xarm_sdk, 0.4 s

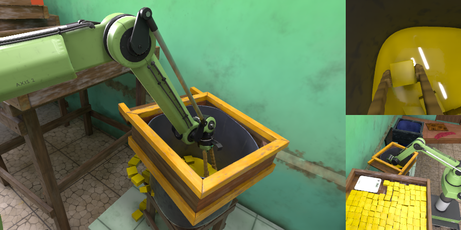R 841 -371 515, -6 -35 -94, -99 14 1, 51. Camera 114 -558 1258, 73 44 -52, 56 -82 9
arm.set_servo_cartesian([841.2, -370.6, 514.5, 179.5, -20.5, -97.9])
arm.set_gripper_position(448)

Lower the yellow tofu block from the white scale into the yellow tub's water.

arm.set_servo_cartesian([841.5, -371.0, 476.5, 179.5, -20.5, -97.9])
arm.set_gripper_position(409)
